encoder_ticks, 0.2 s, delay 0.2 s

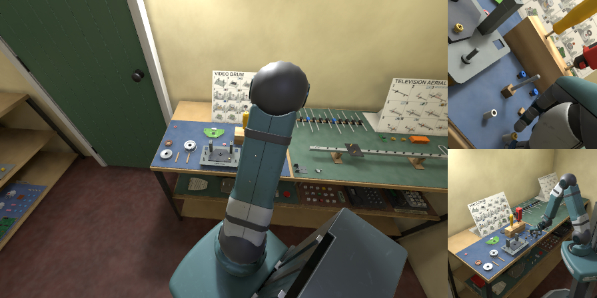R joints 61 23 143 -26 -19, 264 -355 27, -13 -16 -98, 70 -71 2, 6, tips 15 32 124, 16 62 125, 6 43 74. Torso joints 571. Base. Head -43 49. Camera -2 120 735, 49 -45 -75, -68 -73 0
2737,2310,3674,1757,1833,6,15,32,124,16,62,125,6,43,74,571,0,0,2048,1560,2600

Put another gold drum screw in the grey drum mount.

2737,2311,3674,1757,1833,1,15,35,124,16,58,125,6,43,73,571,0,0,2048,1561,2600
